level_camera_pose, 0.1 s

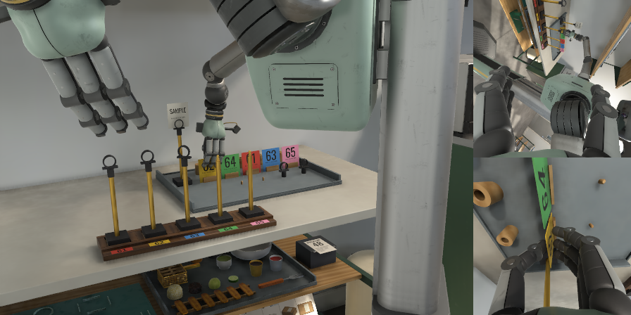R -105 452 1585, -14 99 -7, 42 0 -91, 6, tips 0 -15 145, 23 9 147, 0 9 147, -23 9 147. L -132 32 532, 18 47 86, -9 -87 49, 126, tips 0 76 145, 23 -74 147, 0 -74 147, -23 -74 147. Base. Camera 527, -1 27 96, 100 3 0
R474613646486599493542500409006t500500500i500500500m500500500r500500500 L467508383518547586491413549126t500500500i500500500m500500500r500500500 B500500500

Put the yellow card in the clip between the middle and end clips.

R474613646486599493542500409000t500504500i500495500m500495500r500495500
